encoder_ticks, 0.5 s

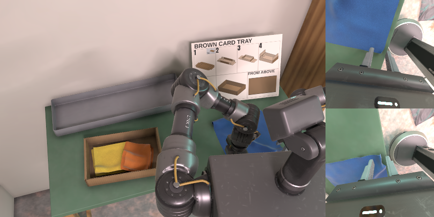R joints 94 29 -126 120 -58 -14 74, 418 -224 32, 2 0 -100, -98 -21 -2, 34. L joints 90 -7 -117 107 -65 -9 -55, 373 -9 31, 3 0 -100, -98 -21 -3, 34. Torso joints 800. Base. Camera -242 295 1203, 61 -2 -79, -6 -100 -2
3117,2379,618,3412,1386,1888,2891,34,3071,1965,716,3267,1312,1944,1421,34,800,0,0,2048

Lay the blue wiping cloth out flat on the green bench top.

3097,2377,616,3397,1394,1874,2878,31,3054,1963,704,3256,1319,1930,1413,37,800,0,0,2048
